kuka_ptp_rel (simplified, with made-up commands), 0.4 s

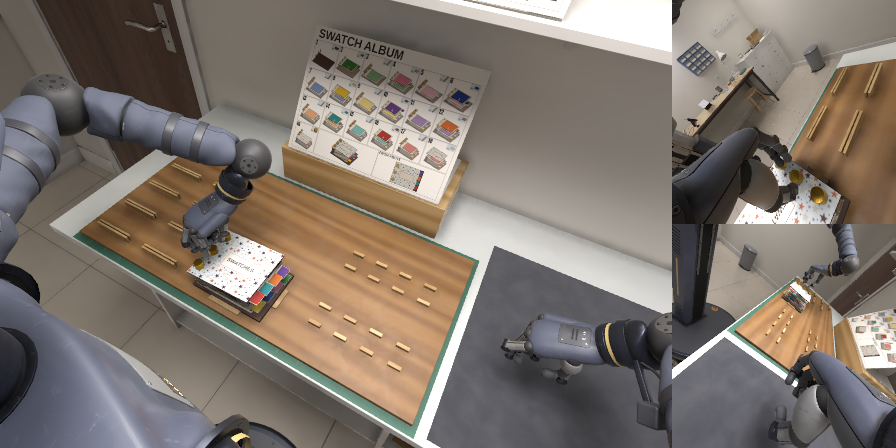R joints 70 74 -80 78 124 -80 -93, 465 -434 115, 0 0 -100, 0 100 0, 17, tips 17 24 107, 17 69 107, 6 43 74, -10 40 66, -22 39 60. L joints 92 35 -110 100 110 -105 -147, 406 212 110, -4 3 -100, 85 -52 -5, 28, tips 15 -25 125, 24 -68 125, 7 -68 126, -10 -40 66, -21 -39 59. Torso joints 696. Base. Camera 92 -241 748, 58 29 -76, 48 -87 3

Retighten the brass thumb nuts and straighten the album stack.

R: PTP_REL {A1 0.83, A2 0.38, A3 0.32, A4 0.44, A5 -0.04, A6 -0.88, A7 0.72}
R: GRIP(17.4)
L: PTP_REL {A1 -0.13, A2 9.05, A3 1.71, A4 -3.49, A5 14.23, A6 11.94, A7 25.75}
SET_torso({t1 -8.6})
